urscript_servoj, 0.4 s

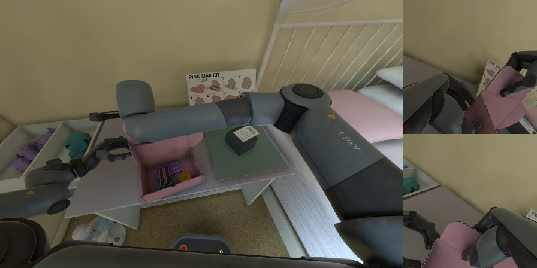R joints 91 19 -76 106 53 -77 92, 454 236 1006, -3 14 -99, 94 35 2, 0, tips 16 38 123, 24 50 125, 6 52 123, -13 52 121. L joints 68 124 -125 138 57 36 84, 408 291 945, 24 -92 -31, -97 -25 -1, 28, tips 17 -28 122, 26 -72 124, 6 -72 124, -15 -75 121. Torso joints 608. Base. Head 3 48. Camera 129 4 1361, 67 3 -74, 5 -100 0
servoj([1.5895, 0.3313, -1.3261, 1.8539, 0.9184, -1.3499, 1.6141]) # right
rq_move(255) # right
set_thumb([0.016, 0.038, 0.123]) # right
set_index([0.024, 0.050, 0.125]) # right
set_middle([0.006, 0.052, 0.123]) # right
set_ring([-0.013, 0.052, 0.121]) # right
servoj([1.1951, 2.1586, -2.1785, 2.4070, 0.9993, 0.6243, 1.4589]) # left
rq_move(182) # left
set_thumb([0.017, -0.028, 0.122]) # left
set_index([0.026, -0.072, 0.124]) # left
set_middle([0.006, -0.072, 0.124]) # left
set_ring([-0.015, -0.075, 0.121]) # left
set_torso([0.608])
set_base([0.000, 0.000, 0.0000])
set_head([0.0524, 0.8387])

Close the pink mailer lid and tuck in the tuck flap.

servoj([1.5913, 0.3274, -1.3261, 1.8519, 0.9173, -1.3526, 1.6204]) # right
set_thumb([0.025, 0.074, 0.104]) # right
set_index([0.022, 0.027, 0.113]) # right
set_middle([0.006, 0.044, 0.119]) # right
set_ring([-0.012, 0.043, 0.117]) # right
servoj([1.2329, 2.1290, -2.1786, 2.4458, 1.1039, 0.5763, 1.3697]) # left
rq_move(134) # left
set_thumb([0.017, -0.013, 0.124]) # left
set_index([0.026, -0.076, 0.125]) # left
set_middle([0.006, -0.074, 0.125]) # left
set_base([0.000, 0.000, -0.0003])
set_head([0.0554, 0.8383])
